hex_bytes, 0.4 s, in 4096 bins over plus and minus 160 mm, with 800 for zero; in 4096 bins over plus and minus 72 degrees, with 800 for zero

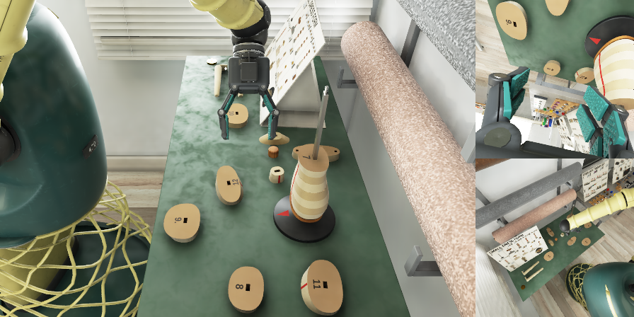R 24 486 628, 0 73 -68, 100 -1 -2, 80. Base. Camera 698, 0 66 75, 100 -1 0

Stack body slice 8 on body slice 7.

58B6EFBA58237FC81C492800800800
